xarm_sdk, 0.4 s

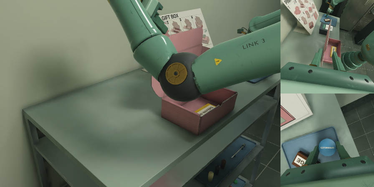R 582 -512 844, 31 -6 -95, -18 -98 0, 54. L 529 200 1132, -2 -76 -65, -100 0 3, 33. Base. Camera 42 743 1290, 64 -62 -45, -70 -72 1
right.set_servo_cartesian([582.4, -512.0, 844.2, 180.0, -18.2, -10.2])
right.set_gripper_position(419)
left.set_servo_cartesian([528.7, 199.5, 1132.1, 177.0, -49.7, -87.9])
left.set_gripper_position(256)
base.move(0.0, 0.0, 0.0)

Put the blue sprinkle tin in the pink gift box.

right.set_servo_cartesian([579.1, -511.6, 859.4, 180.1, -18.2, -10.2])
right.set_gripper_position(381)
left.set_servo_cartesian([528.6, 199.6, 1132.1, 177.0, -49.7, -87.9])
